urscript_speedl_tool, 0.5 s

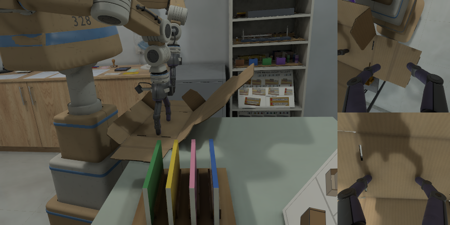R -43 352 884, 0 100 1, 27 -1 96, 100, tips 0 -59 145, 0 58 146. L -5 301 1144, -8 97 -23, -4 23 97, 60, tips 0 38 146, 0 -38 146. Base. Camera 1169, -2 33 94, 100 7 0

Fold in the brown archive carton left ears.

speedl(in_tool([0.000, 0.000, 0.000, 0.00, 0.00, 0.00]), a=5) # right
rq_move(37) # right
set_thumb([0.000, 0.000, 0.003]) # right
set_index([0.000, 0.000, 0.000]) # right
speedl(in_tool([0.009, 0.054, -0.007, 0.11, -0.01, 0.52]), a=5) # left
rq_move(133) # left
set_thumb([0.000, 0.000, 0.000]) # left
set_index([0.000, 0.000, 0.000]) # left
set_base([0.000, 0.000, 0.000])
